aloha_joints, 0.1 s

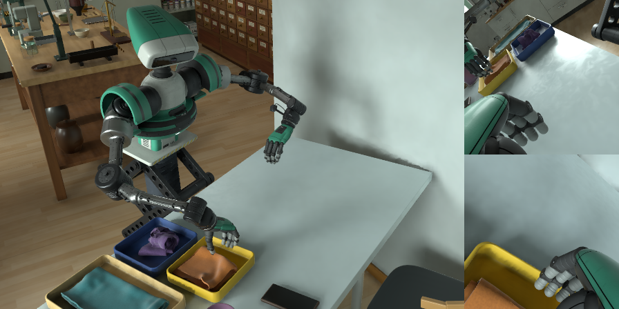R joints 55 49 -39 69 94 -87 -79, 537 -318 70, 0 -3 -100, 7 100 -3, 42, tips 15 19 124, 21 75 125, 4 75 126, -13 76 122, -27 78 110. L joints 41 67 -40 108 112 -73 -71, 407 210 106, -2 -14 -99, 10 99 -14, 46, tips 15 -16 124, 21 -77 125, 4 -77 125, -13 -78 122, -27 -79 110. Torso joints 229. Base. Camera 1377 -1274 1075, -55 69 -47, 80 60 -6
[0.711, 1.175, -0.702, 1.878, 1.959, -1.276, -1.236, 0.47, 0.015, -0.016, 0.124, 0.021, -0.077, 0.125, 0.004, -0.077, 0.125, -0.013, -0.078, 0.122, -0.027, -0.079, 0.110, 0.961, 0.854, -0.688, 1.200, 1.642, -1.516, -1.387, 0.44, 0.015, 0.019, 0.124, 0.021, 0.075, 0.125, 0.004, 0.075, 0.126, -0.013, 0.076, 0.122, -0.027, 0.078, 0.110, 0.229, 0.000, 0.000, 0.000]

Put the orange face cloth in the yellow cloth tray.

[0.711, 1.176, -0.702, 1.879, 1.959, -1.276, -1.236, 0.48, 0.015, -0.016, 0.124, 0.021, -0.076, 0.125, 0.004, -0.076, 0.125, -0.013, -0.077, 0.122, -0.027, -0.079, 0.110, 0.932, 0.911, -0.646, 1.244, 1.666, -1.482, -1.308, 0.45, 0.015, 0.018, 0.125, 0.021, 0.076, 0.125, 0.004, 0.076, 0.126, -0.012, 0.077, 0.122, -0.027, 0.078, 0.110, 0.229, 0.000, 0.000, 0.000]
